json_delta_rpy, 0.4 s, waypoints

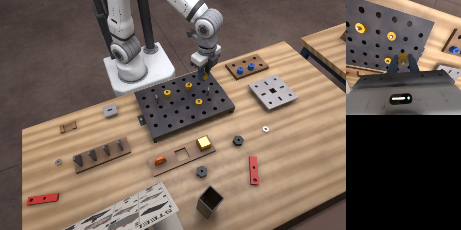R 397 240 914, 0 1 -100, -33 95 1, 27. Base. Camera 909 -76 1522, -53 17 -83, 38 92 -5

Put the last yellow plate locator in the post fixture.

{"arm": {"position": {"x": 52.8, "y": -131.1, "z": 3.0}, "rotation": {"roll": -0.5, "pitch": -0.1, "yaw": -14.9}, "grip": 0.00}}
